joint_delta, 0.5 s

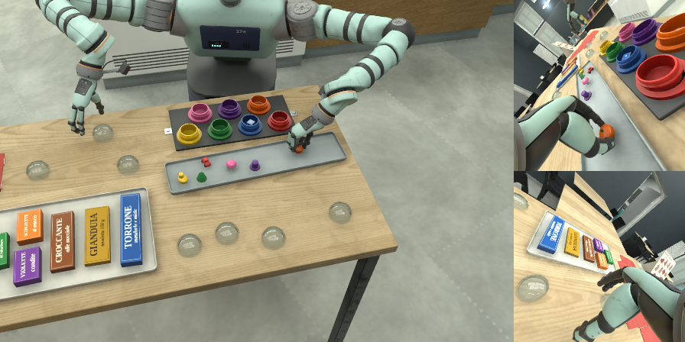R joints 135 94 -97 111 -130 94 -137, 595 -340 931, 0 0 -100, 90 -43 0, 71, tips 13 -3 105, 18 81 106, 4 81 105. L joints 106 88 -82 110 132 -56 -12, 561 209 822, 0 0 -100, -42 91 0, 11, tips 13 -22 104, 13 -55 105, 6 -37 59. Torso joints 72. Base. Camera 1514 69 1822, -65 2 -76, -1 100 3

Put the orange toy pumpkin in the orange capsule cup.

Ri500500500m500500500 L514503509499518476509489t500495499i501504499m500500499
